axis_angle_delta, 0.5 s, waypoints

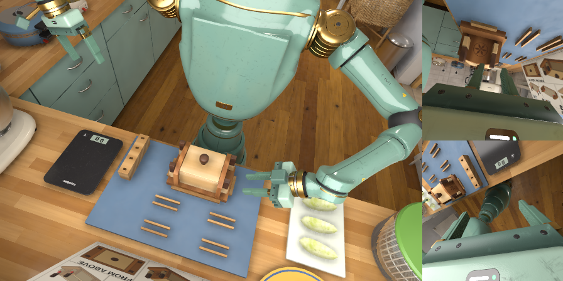R 271 -395 297, 6 33 -94, -23 -92 -33, 110. L 423 144 140, 0 -82 -57, 100 0 0, 36. Base. Camera 755 74 758, -58 -9 -81, -28 96 9

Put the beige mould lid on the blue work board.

right position: 6.8 12.1 -4.6; rotation: 0.67 0.63 0.40 12.1
left position: 0.1 0.0 0.0
base: 0.0 0.0 0.0
